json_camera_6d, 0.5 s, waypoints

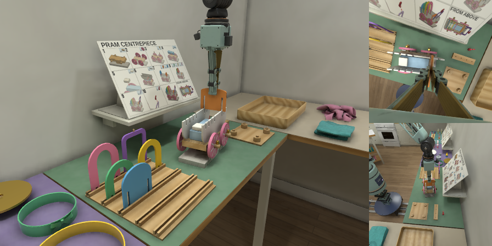R 118 -137 1005, 0 94 34, 46 -30 83, 5. Base. Camera 462, 0 -94 -34
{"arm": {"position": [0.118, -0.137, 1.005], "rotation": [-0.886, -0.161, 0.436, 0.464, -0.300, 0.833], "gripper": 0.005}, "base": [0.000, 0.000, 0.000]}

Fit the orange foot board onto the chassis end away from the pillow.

{"arm": {"position": [0.118, -0.126, 1.010], "rotation": [-0.886, -0.162, 0.435, 0.464, -0.300, 0.833], "gripper": 0.000}, "base": [0.000, 0.000, 0.000]}
